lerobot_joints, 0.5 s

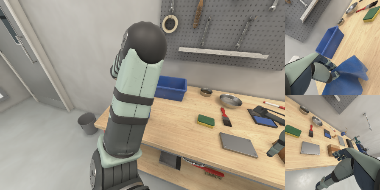R joints 140 -7 67 74 70 -20 -9, 529 55 267, 0 0 -100, 100 0 0, 81, tips 13 -10 103, 18 89 104, 3 90 105, -11 90 102. L joints 156 9 -80 121 -46 -6 -21, 310 543 173, 0 1 -100, -86 -51 -1, 1, tips 13 -29 104, 17 -43 105, 4 -44 105, -11 -39 102. Torso joints 736. Camera 90 80 584, 35 72 -60, 90 -43 0
{"right_j1.pos": 140.3, "right_j2.pos": -6.7, "right_j3.pos": 66.6, "right_j4.pos": 73.6, "right_j5.pos": 69.5, "right_j6.pos": -19.6, "right_j7.pos": -8.8, "right_grip.pos": 100, "right_thumb_x.pos": 12.5, "right_thumb_y.pos": -10.3, "right_thumb_z.pos": 103.3, "right_index_x.pos": 17.8, "right_index_y.pos": 89.0, "right_index_z.pos": 104.3, "right_middle_x.pos": 3.3, "right_middle_y.pos": 89.6, "right_middle_z.pos": 105.3, "right_ring_x.pos": -10.6, "right_ring_y.pos": 89.9, "right_ring_z.pos": 102.2, "left_j1.pos": 155.7, "left_j2.pos": 9.2, "left_j3.pos": -79.5, "left_j4.pos": 121.1, "left_j5.pos": -46.0, "left_j6.pos": -6.3, "left_j7.pos": -20.7, "left_grip.pos": 2, "left_thumb_x.pos": 12.8, "left_thumb_y.pos": -29.2, "left_thumb_z.pos": 104.1, "left_index_x.pos": 17.3, "left_index_y.pos": -42.6, "left_index_z.pos": 105.1, "left_middle_x.pos": 3.6, "left_middle_y.pos": -43.7, "left_middle_z.pos": 105.2, "left_ring_x.pos": -10.6, "left_ring_y.pos": -38.7, "left_ring_z.pos": 102.4, "t1.pos": 735.9}

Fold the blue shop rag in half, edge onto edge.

{"right_j1.pos": 140.3, "right_j2.pos": -6.7, "right_j3.pos": 66.7, "right_j4.pos": 73.7, "right_j5.pos": 69.5, "right_j6.pos": -19.5, "right_j7.pos": -8.8, "right_grip.pos": 100, "right_thumb_x.pos": 12.5, "right_thumb_y.pos": -10.3, "right_thumb_z.pos": 103.3, "right_index_x.pos": 17.8, "right_index_y.pos": 89.0, "right_index_z.pos": 104.3, "right_middle_x.pos": 3.3, "right_middle_y.pos": 89.6, "right_middle_z.pos": 105.3, "right_ring_x.pos": -10.6, "right_ring_y.pos": 89.9, "right_ring_z.pos": 102.2, "left_j1.pos": 153.7, "left_j2.pos": 10.5, "left_j3.pos": -70.3, "left_j4.pos": 115.7, "left_j5.pos": -51.4, "left_j6.pos": -9.5, "left_j7.pos": -28.5, "left_grip.pos": 0, "left_thumb_x.pos": 12.8, "left_thumb_y.pos": -30.1, "left_thumb_z.pos": 104.0, "left_index_x.pos": 16.9, "left_index_y.pos": -40.6, "left_index_z.pos": 104.3, "left_middle_x.pos": 3.9, "left_middle_y.pos": -42.8, "left_middle_z.pos": 104.4, "left_ring_x.pos": -10.5, "left_ring_y.pos": -39.3, "left_ring_z.pos": 102.1, "t1.pos": 736.0}
